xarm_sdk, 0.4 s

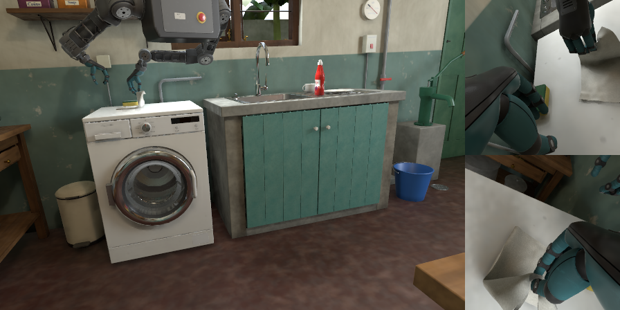R 462 95 940, -10 -12 -99, 65 74 -16, 0, tips 17 38 123, 21 54 123, 5 49 120, -12 50 119. L 624 253 1012, 0 0 -100, 1 100 0, 34, tips 15 -23 124, 21 -71 125, 4 -72 126, -13 -72 122. Base. Camera -1284 661 1023, 78 -56 -28, -59 -80 -5
right.set_servo_cartesian([462.1, 94.6, 939.8, -171.0, 0.1, 138.7])
right.set_gripper_position(0)
right.move_thumb(17.4, 38.0, 123.2)
right.move_index(20.9, 53.9, 123.4)
right.move_middle(4.6, 49.2, 119.6)
right.move_ring(-12.4, 50.3, 118.6)
left.set_servo_cartesian([623.9, 253.2, 1011.9, -179.8, 0.1, 179.3])
left.set_gripper_position(298)
left.move_thumb(14.9, -22.7, 124.5)
left.move_index(20.8, -71.2, 125.2)
left.move_middle(4.0, -71.5, 125.5)
left.move_ring(-12.5, -71.6, 121.7)
base.move(0.0, 0.0, 0.0)

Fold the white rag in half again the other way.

right.set_servo_cartesian([471.5, 106.9, 933.1, -164.5, -0.3, 138.2])
right.move_thumb(17.4, 44.4, 121.0)
right.move_index(20.5, 47.7, 120.8)
right.move_middle(4.1, 46.5, 118.4)
right.move_ring(-12.3, 50.2, 118.6)
left.set_servo_cartesian([623.8, 253.2, 1011.7, -179.8, 0.1, 179.3])
left.set_gripper_position(301)
left.move_thumb(14.8, -22.8, 124.5)
left.move_ring(-12.5, -70.7, 121.6)
